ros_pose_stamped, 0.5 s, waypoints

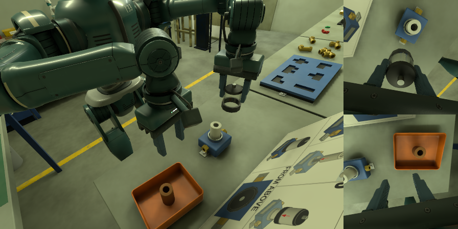R 495 -148 147, 1 0 -100, 0 -100 0, 50. L 514 93 151, 0 0 -100, -99 -17 0, 51. Base. Camera 701 -312 455, -58 50 -65, 71 69 -10
right_pose: {position: {x: 0.4953, y: -0.1478, z: 0.1474}, orientation: {x: 1.000, y: 0.000, z: 0.005, w: 0.001}}
right_gripper: {position: 0.0497}
left_pose: {position: {x: 0.5139, y: 0.0929, z: 0.1505}, orientation: {x: 0.765, y: -0.644, z: -0.001, w: 0.001}}
left_gripper: {position: 0.0508}
base: {forward: 0.0000, left: 0.0000, turn_left: 0.000}

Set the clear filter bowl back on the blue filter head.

right_pose: {position: {x: 0.4827, y: -0.2528, z: 0.1590}, orientation: {x: 1.000, y: 0.000, z: 0.003, w: 0.003}}
left_pose: {position: {x: 0.5136, y: 0.0155, z: 0.1482}, orientation: {x: 0.757, y: -0.653, z: 0.000, w: 0.001}}
left_gripper: {position: 0.0409}
base: {forward: -0.0002, left: -0.0001, turn_left: 0.000}
